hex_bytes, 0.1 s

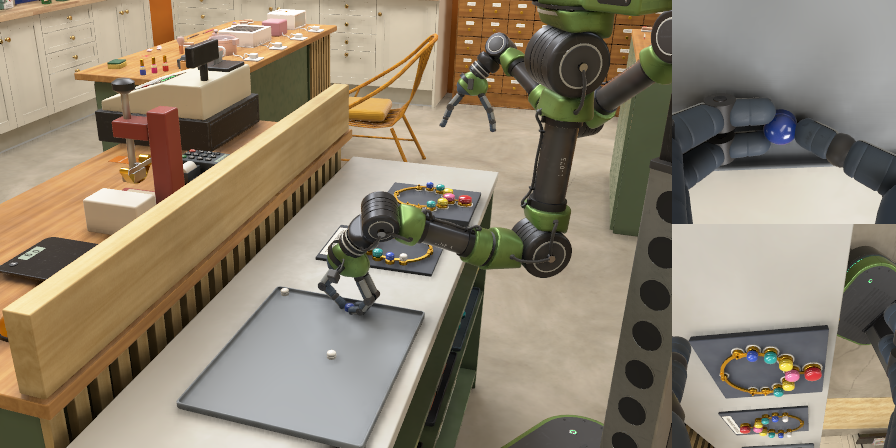R 392 616 2105, -8 97 -25, 95 0 -32, 126, tips 0 -75 146, 12 74 147, -12 74 147. L 26 783 1317, 1 100 -1, -88 2 48, 12, tips 0 15 128, 12 -14 130, -12 -15 131. Base. Camera 1608, 0 41 91, 100 0 0

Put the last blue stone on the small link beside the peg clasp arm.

80080080080080080000080080080080080080080080080080A7FE7C6800800800FFF800800800800800800800800800800800800
